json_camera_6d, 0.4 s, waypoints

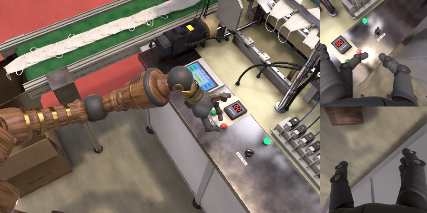R -599 969 1252, 9 60 80, 97 14 -21, 126, tips 0 -75 145, 23 74 147, 0 74 147, -23 74 147. L 196 54 1009, 59 58 57, -31 81 -50, 24, tips 0 22 145, 23 -103 129, 0 -20 147, -23 -103 129. Camera 1871, -1 -52 -85
{"right": {"position": [-0.599, 0.969, 1.252], "rotation": [0.235, -0.788, 0.569, 0.968, 0.138, -0.209], "gripper": 0.126, "thumb": [0.000, -0.075, 0.145], "index": [0.023, 0.074, 0.147], "middle": [0.000, 0.074, 0.147], "ring": [-0.023, 0.074, 0.147]}, "left": {"position": [0.196, 0.054, 1.009], "rotation": [0.749, -0.117, -0.652, -0.309, 0.810, -0.499], "gripper": 0.024, "thumb": [0.000, 0.022, 0.145], "index": [0.023, -0.103, 0.129], "middle": [0.000, -0.020, 0.147], "ring": [-0.023, -0.103, 0.129]}}

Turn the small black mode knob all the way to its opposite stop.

{"right": {"position": [-0.599, 0.969, 1.253], "rotation": [0.235, -0.788, 0.569, 0.968, 0.138, -0.209], "gripper": 0.126, "thumb": [0.000, -0.075, 0.145], "index": [0.023, 0.074, 0.147], "middle": [0.000, 0.074, 0.147], "ring": [-0.023, 0.074, 0.147]}, "left": {"position": [0.271, 0.105, 1.016], "rotation": [0.773, -0.084, -0.629, -0.309, 0.816, -0.489], "gripper": 0.024, "thumb": [0.000, 0.021, 0.145], "index": [0.023, -0.103, 0.129], "middle": [0.000, -0.020, 0.147], "ring": [-0.023, -0.103, 0.128]}}
